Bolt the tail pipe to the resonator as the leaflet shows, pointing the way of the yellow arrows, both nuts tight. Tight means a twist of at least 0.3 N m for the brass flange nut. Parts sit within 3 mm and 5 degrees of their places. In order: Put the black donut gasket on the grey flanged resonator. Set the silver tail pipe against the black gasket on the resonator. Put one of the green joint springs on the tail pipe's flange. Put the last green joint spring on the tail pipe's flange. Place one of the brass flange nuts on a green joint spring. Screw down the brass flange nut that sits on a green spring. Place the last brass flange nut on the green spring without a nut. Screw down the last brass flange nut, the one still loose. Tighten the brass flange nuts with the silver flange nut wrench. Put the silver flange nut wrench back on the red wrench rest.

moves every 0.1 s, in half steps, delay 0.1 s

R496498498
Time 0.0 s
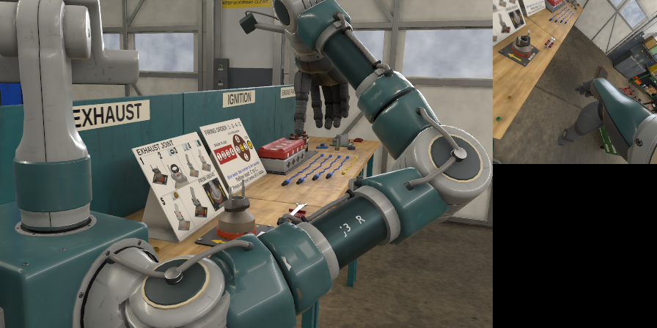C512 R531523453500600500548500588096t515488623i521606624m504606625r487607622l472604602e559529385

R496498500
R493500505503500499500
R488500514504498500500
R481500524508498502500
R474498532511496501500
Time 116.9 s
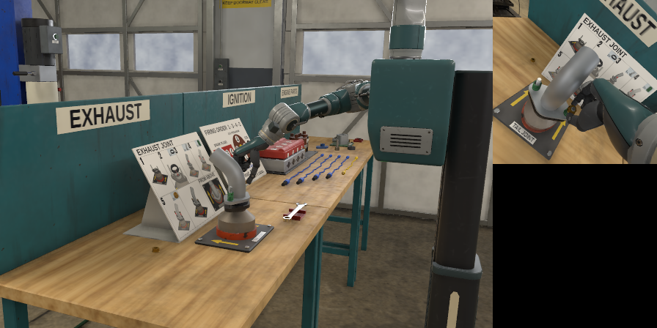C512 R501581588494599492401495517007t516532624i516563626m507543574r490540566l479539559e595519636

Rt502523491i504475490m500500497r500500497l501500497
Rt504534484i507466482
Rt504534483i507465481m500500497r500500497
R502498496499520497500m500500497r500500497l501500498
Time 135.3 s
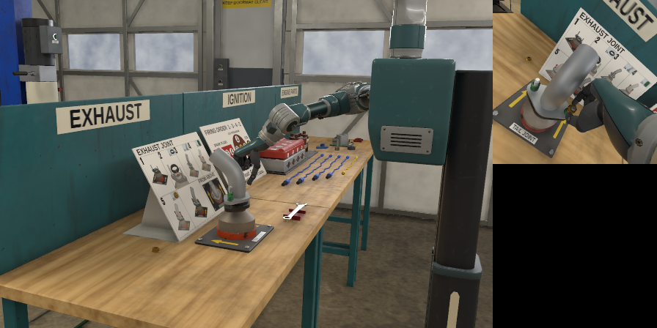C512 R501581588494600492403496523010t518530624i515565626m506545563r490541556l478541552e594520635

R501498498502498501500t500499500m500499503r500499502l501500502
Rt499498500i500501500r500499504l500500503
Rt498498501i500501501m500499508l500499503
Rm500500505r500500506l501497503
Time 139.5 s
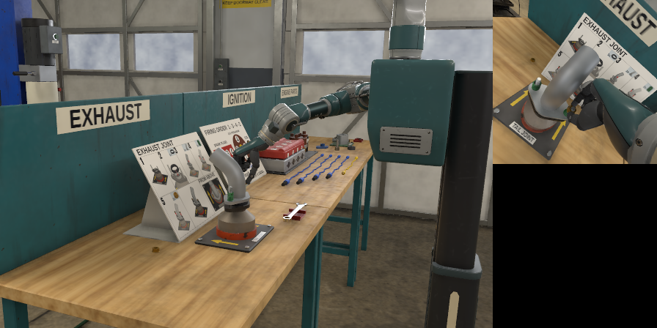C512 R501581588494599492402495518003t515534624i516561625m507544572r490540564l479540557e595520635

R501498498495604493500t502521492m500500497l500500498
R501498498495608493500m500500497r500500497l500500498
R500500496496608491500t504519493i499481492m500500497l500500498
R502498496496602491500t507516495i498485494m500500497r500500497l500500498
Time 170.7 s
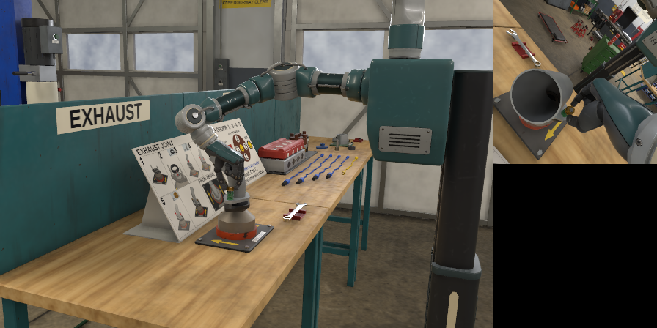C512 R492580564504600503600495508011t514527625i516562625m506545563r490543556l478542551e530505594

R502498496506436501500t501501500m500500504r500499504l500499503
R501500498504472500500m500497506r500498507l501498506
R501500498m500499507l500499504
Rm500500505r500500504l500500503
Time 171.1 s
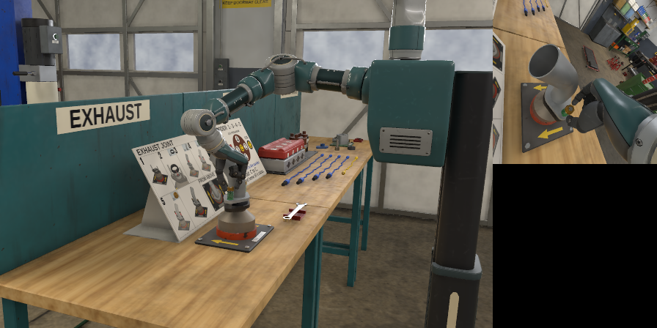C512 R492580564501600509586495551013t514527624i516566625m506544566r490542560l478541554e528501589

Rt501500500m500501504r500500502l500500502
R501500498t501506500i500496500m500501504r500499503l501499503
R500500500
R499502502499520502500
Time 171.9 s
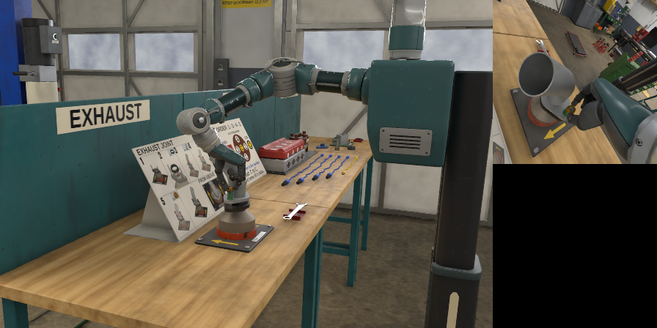C512 R491580564501600510598498517006t514533624i515562625m507544574r490540566l479539559e529504592

R503498499501614512500m500500497r500500497e537500558
R502498501502594510500t508528487m500500497r500500497l501501498
R503498506500554504500t511523490i503480491m500500497l500500498
Rt510515494i502484493m500500497r500500497l500500498
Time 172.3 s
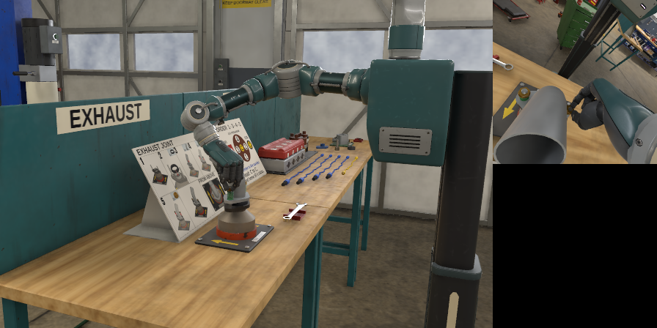C512 R491580563501599510584504447000t507541621i518555623m507544570r490540562l479539556e535505602

Rt510510497i501488495m500500497r500500497l500500498
Rt505497503i501493498m500500497l500501498
R500500500500500500500t504492505i498497499m500500497r500501498l500501498
Ri500496499m500500497l500501498
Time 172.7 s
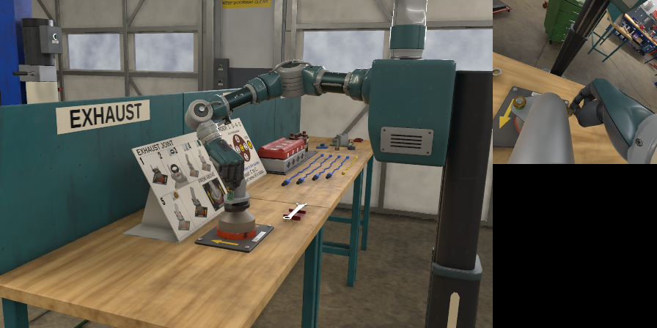C512 R492580563502600509580504440000t510553616i517553623m507544567r490540559l479540553e537505604

Rt506494504i501494498m500500497r500501498
Rm500501498r499501499l500501499
hold
R499502506502498501500t505492503i500497499m500500501r500501501l500500501
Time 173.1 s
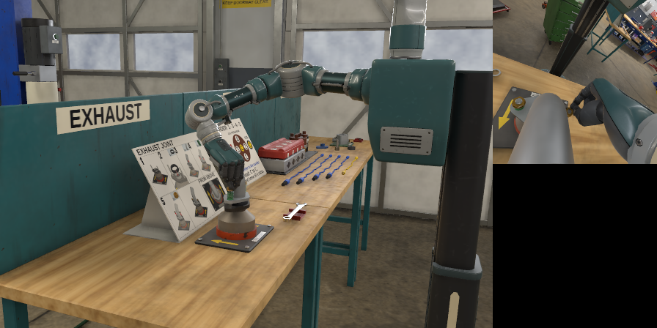C512 R492580562502600509580504439000t511552618i517554624m507544564r490541557l478541551e537505604

R496502512502494501500t504485505i499504501m500501504r500500502l501498502
R496502512503466499500t504477506i498511502m500497507r500499506l500499505
R497502510503426495500t504475507i498512502m499499508l500498507
R500504509502398492500t507472507
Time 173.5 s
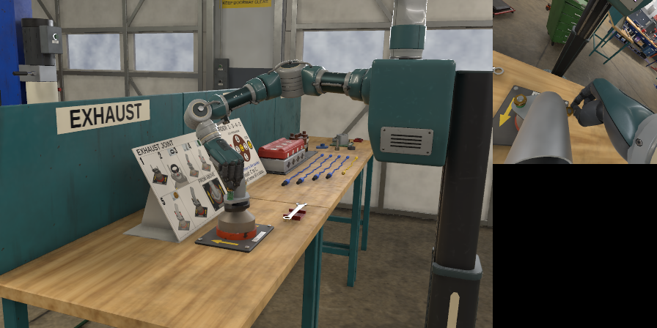C512 R491579563501600509584504446000t510550618i516558625m507545567r490541559l479540554e535505602

R502508505501388489500t509476505m500501504r500500502
R504502500499388488500t505489501m500500502r500500502
R505496496501388489500t500501500m500500502r500500502e478480459
R503496495502418492500t498506499r500500502
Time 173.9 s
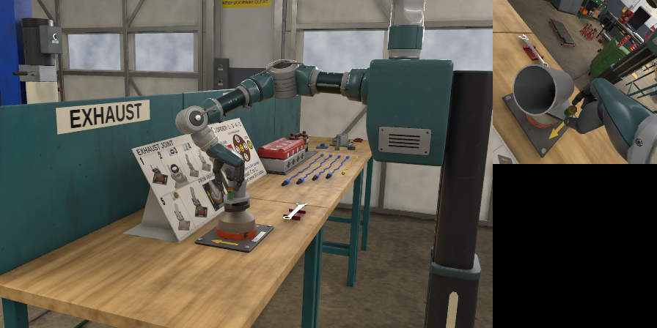C512 R491580565501600509599498516020t517521625i515567626m506544573r490540564l478539559e529504593

R501498494503460495500r500500502
R501498498501490498500
hold
Ri500499499
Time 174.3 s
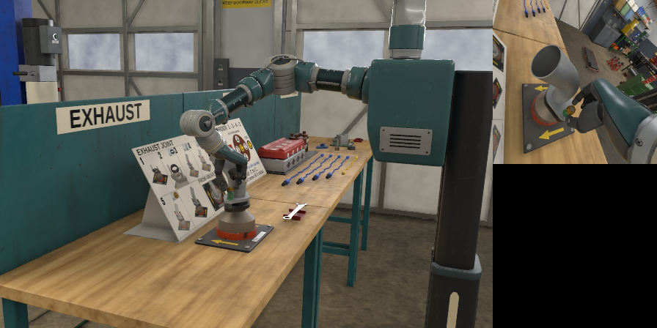C512 R491580564501599510586494551014t515526624i515567626m506544574r490540566l478539559e528501589

R502500496t500503500i501494499
R500500496t500504500
R500500496500514500500t499504500
R500498496500552504500t500504500i500501500
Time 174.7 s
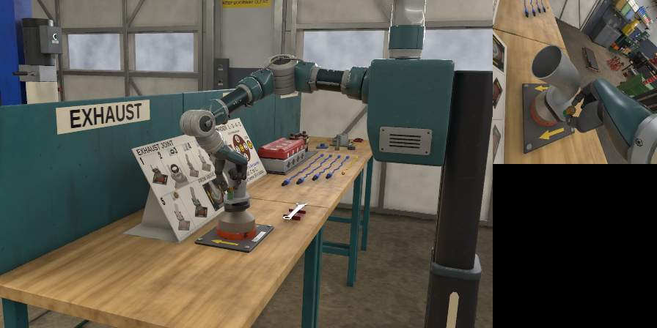C512 R491580564501600510586494551010t515528624i516563625m506544574r490540566l478539559e528501589

R499500497502590510500t500505499i500494499m500500499
R499500497501610512500t502518494i503481493m500500497r500500497l501501498
R501500498501612512500t504530487i506468486l501501497e528508546
R501498498501612512500t504530486i506469484m500500497r500500497
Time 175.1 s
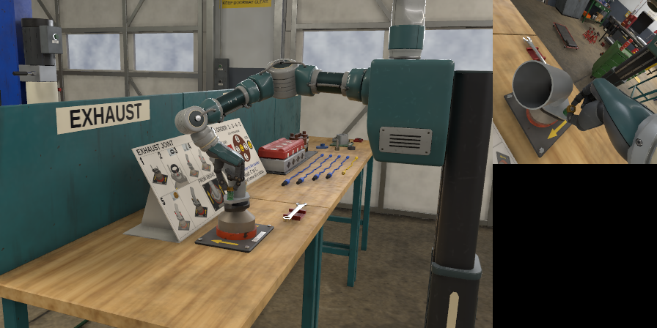C512 R491580564501599510600499501004t515533624i516561625m506544573r490540566l478539559e530505594

R502498496502600510500t505528487i506471486m500500497r500500497l501501498
R500498496499562506500t505526489i505473488m500500497r500500497l501501498
Rt505524490i504477490m500500497l500501498
R500500496t505516494i502486495m500500497r500500497l500500498
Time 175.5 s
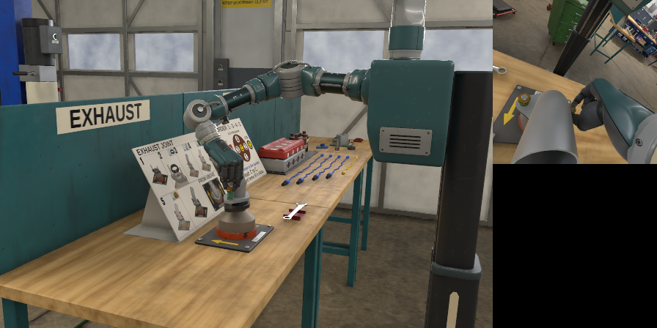C512 R491580564502600510580505440002t513534623i516558624m506544570r490540562l479540556e536505603

Rt504508498i500495499m500500497l500500498
Rt503504499i499498500
R501500498502498501500t501503500i501499500m500500499
R501500498502494501500t499501499i501499499m500500502r500500501l500500501
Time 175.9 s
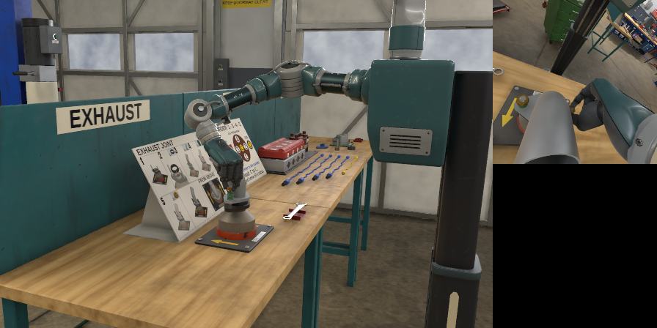C512 R491580564501600509579505439004t515532624i516559625m506544566r490540559l479540553e537505604

R501500498501466498500t499500499i501499499
R503502499499426493500t499499499i501500499
R501500498498398490500t499498500r500500501
R499500497499390488500t500497500i501501499
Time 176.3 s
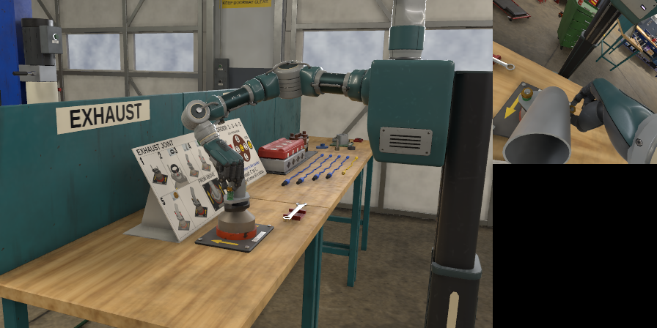C512 R491580564501600509592503460007t514531624i517562625m506544568r490540560l478540554e534505600

R501498498501388489500
R503498499501390489500e478480459
R502498496502420492500
R502498496502462496500
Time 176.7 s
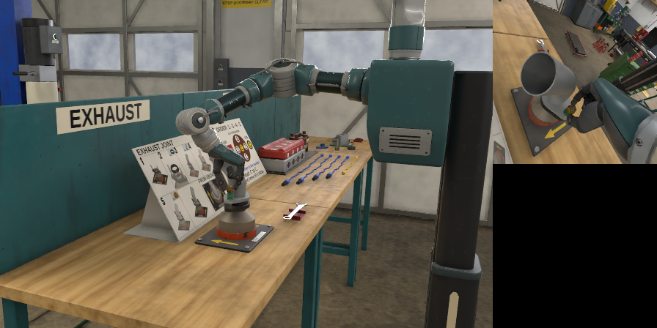C512 R491580564501600509593496536010t514528624i518564624m506544568r490540561l478540554e528503591

Ri500499500
R501500498500500500500
hold
R502500496t501502501i497505501m500500506r500500506l500499506
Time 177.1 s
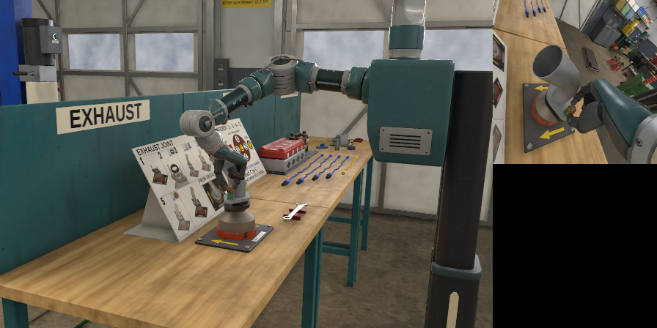C512 R491580564501600510586494551011t514528623i518564624m506544568r490540561l478540554e528502589

Rt501503501i497506501
Rm500500505
Ri499498500r500500501
Rt502515495i502482495m500500499r500500498l501500498
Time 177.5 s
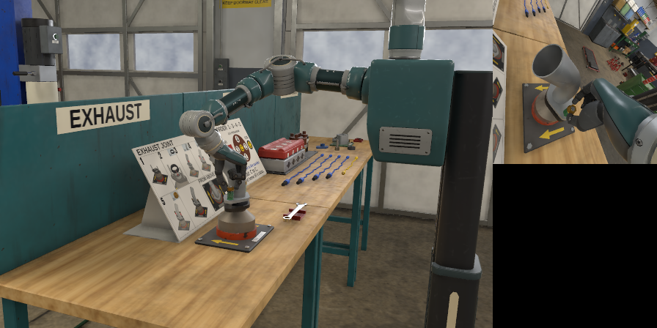C512 R491580564501600510586494551011t515531624i515569625m506544574r490540566l478539560e528502589

Rt500502500i500497500m500500501r499500500l501500500
Rt500498501i500498501
Rt501513495i502488496m500500499r500501500l500500499
R503500499t503527488i504474489m500500497r500500497l500500497
Rt503526489i504476490
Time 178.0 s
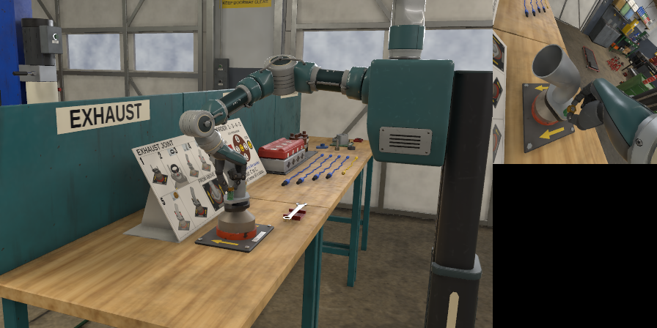C512 R491580564501600510586494551005t515533624i516563625m506544574r490540566l479539560e528502589

R501498498501512503500t503527489i504475489m500500497r500500497l501500497
R503498499502550505500t504527488i503474488m500500497r500500497
R502500496500586509500t505528488m500500497l501501498
R502500496500604509500t505529487i505474488m500500497r500500497l500500498
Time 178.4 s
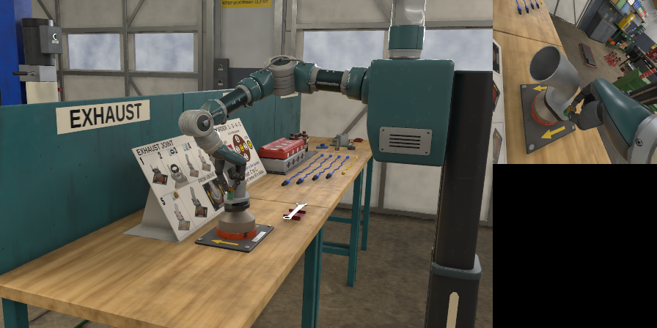C512 R491580564500599510592496539002t514535623i516561624m507544570r490540562l479540556e528503590

R504500497501606512500t505526489i504477490m500500497l500500498e523510542
R504498497501606512500t505523490i503479491m500500497r500501497l500500498
R502498496500594509500t505521492i503482493m500500497l500501498
R502498496500558504500t505520493i503484494m500500497r500501498
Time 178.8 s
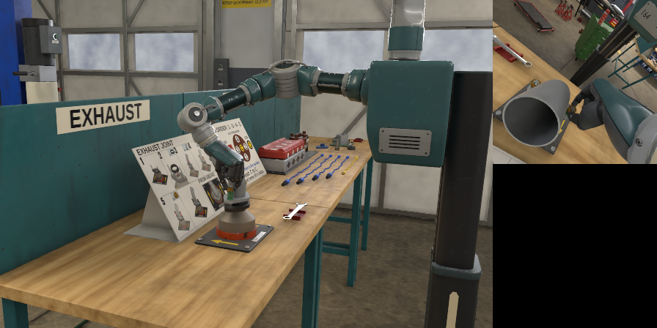C512 R491580565500599510594503467003t514535624i516561624m507544566r490540559l479540553e533505599

R502498496499522502500t505519493i502485494r500501498l500501499
Rt504518493i502486495m500501498l500501499
Rt504518494r500501499
Rt503517494i501487496
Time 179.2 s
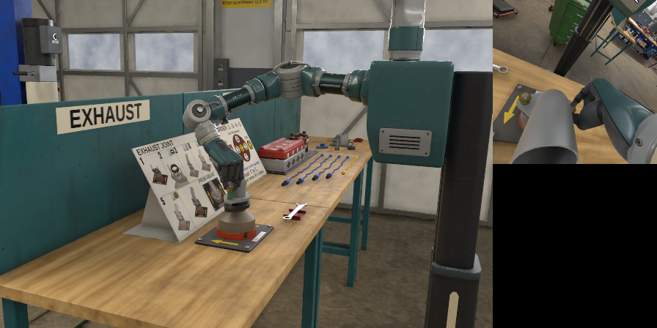C512 R491580564502600509583504444003t515534624i516561624m507544563r490541557l478541552e536505603

R502498496502498501500t501508498i501494499
R502498496502496501500t500500499i501500500m500499501
R502500496501468498500t500499500i501501500
R502500496499428493500t500499500i500502500
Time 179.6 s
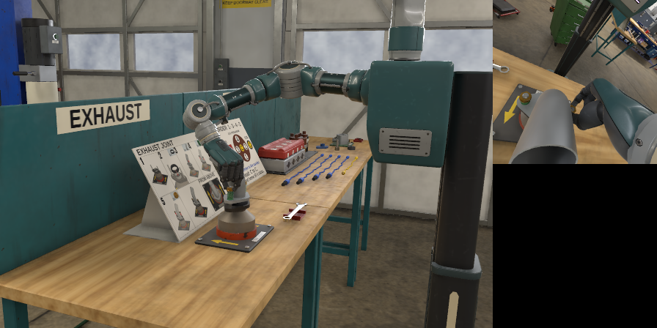C512 R491580564501600510583505445005t515533624i516561625m507545563r490542556l478542551e536505603

R502500496500402491500t500498500i500502500
R500500496501396489500
R502498496501394489500i500501499e473484452
R501498498499394488500
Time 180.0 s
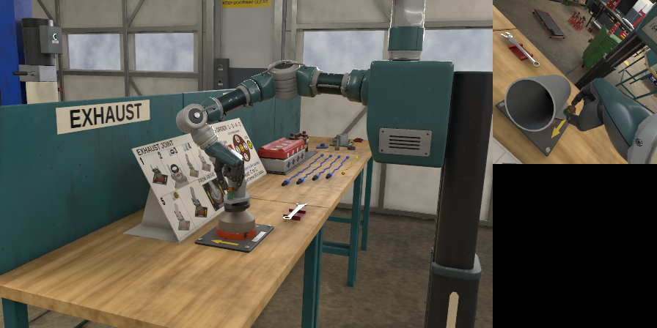C512 R491580564501600510600499500009t515530624i516564625m507544564r490542556l478542551e530505594

R503498499500422491500r500499501l500499501
R502500496500464496500t500497500i500501501m500499505r500499502l501498503
Ri499501501m500499507r500499506l500499502
R501500498m500499507r500500505l501499505
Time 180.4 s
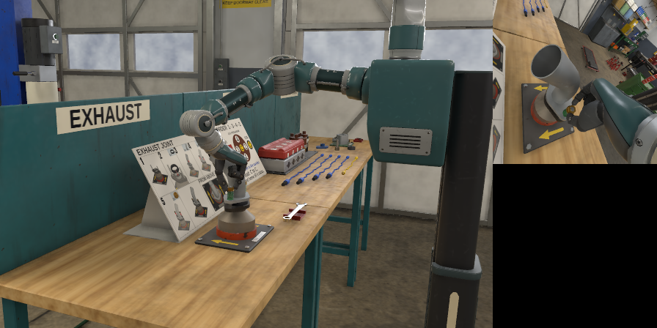C512 R491580564501600510586494551009t515530624i516565624m507544564r490541557l478541552e528502589

R503500499502500501500m500500503r500500503
Rm500500502r500500502l500500503
R502498496m499500502r500500502l500500502
Rl500500502
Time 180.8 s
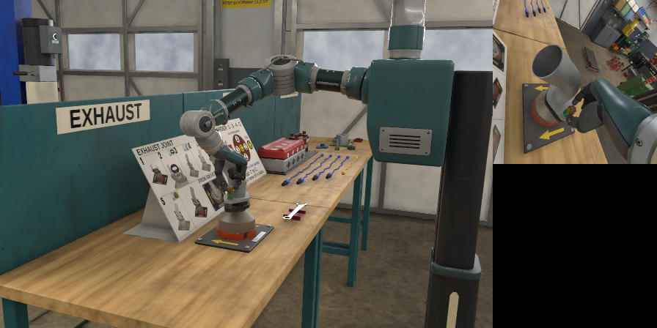C512 R491580564501599510586494551012t515528624i515566625m507543571r490541562l479540557e528502589

Rm500500502r500500502l501499502
Ri500500501m500501502r500500502l500500501
R500498496l500500501
hold
hold
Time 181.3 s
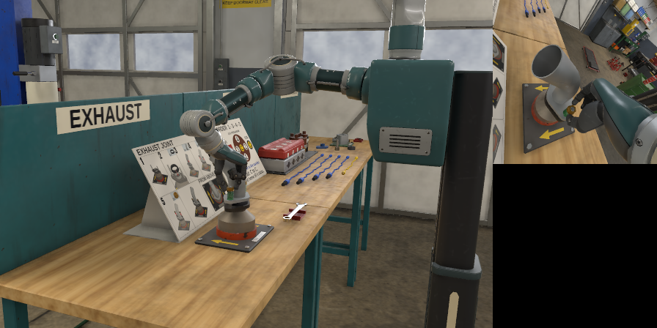C512 R491580564501599510586494551012t515528624i515566626m506543574r490541565l478539559e528502589

Ri500500499
hold
Rt500503501i500495500
R501502498t500504500i500496500
Rt500504500i500496500
Rt501506498i501494498
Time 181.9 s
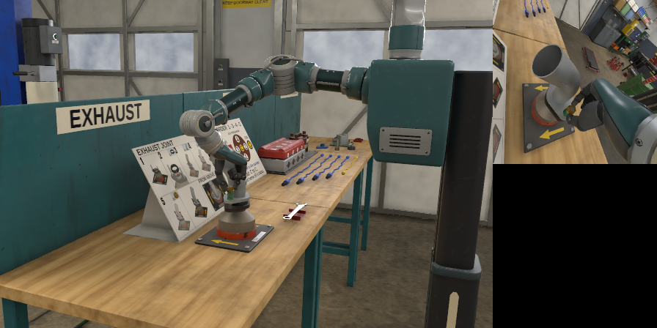C512 R491580564501599510586494551008t515530624i515563626m506543574r490541566l478539560e528502589

Rt501514496i502485495m500500497r500500498l501500498
Rt502523491i504477490r500500497
R502500496499512502500t503527488i505471486m500500497l501500497
R502500496500546504500m500500497r500500497
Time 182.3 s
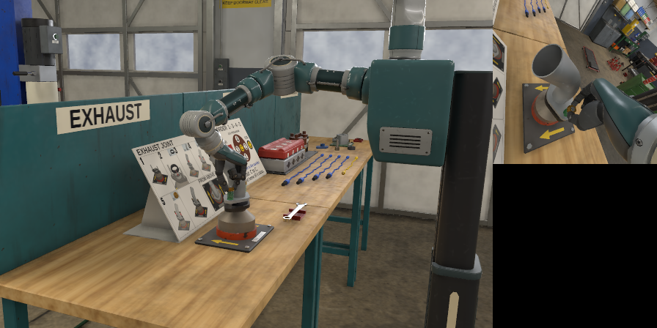C512 R491580564501599510586494550003t515535623i516561625m506544572r490541564l479539558e528502589

R501498498501580507500i505472487m500500497r500500497l500500498
R501498498502598510500t503524490i503473488m500500497l500500498
R501500498502602510500t505523491i503475489m500500497r499500497l500500498
R500498496501600512500t506520492i502478491m500500497l500501498e529506547
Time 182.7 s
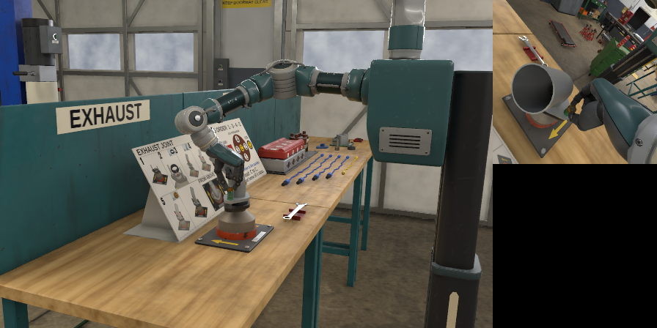C512 R491580564501599510600499498002t512535623i518560625m506544568r491541561l479539555e529505593

R500498496500588509500t507518493i501481492m500500497r500501497l500501498
R500500496499554506500t506516494i503484494m500500497l500501498
Rt503514495i502486495r500501498l500501498
Rt503513496i502488496m500501498l500501498
